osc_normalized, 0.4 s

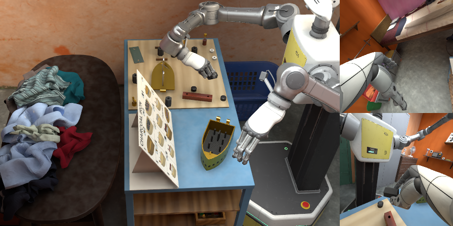R 454 -79 157, -53 -2 -85, -56 76 33, 13, tips 15 30 134, 17 70 135, 7 49 68, -11 47 60. L 460 603 467, 0 0 -100, -77 -64 0, 104, tips 9 10 133, 25 -112 135, 7 -113 135, -11 -113 131. Base. Camera 797 1433 1446, -8 -70 -71, -100 8 3

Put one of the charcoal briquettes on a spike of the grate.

[-0.006, 0.367, 0.011, 0.354, -0.201, 0.228, 1.00, 0.000, 0.042, -0.017, 0.006, -0.045, -0.019, 0.000, 0.000, 0.000, 0.000, 0.000, 0.000, 0.000, 0.000, 0.000, 0.000, 0.000, 0.000, -1.00, 0.000, 0.000, 0.000, 0.000, 0.000, 0.000, 0.000, 0.000, 0.000, 0.000, 0.000, 0.000, 0.000, 0.000, 0.000]
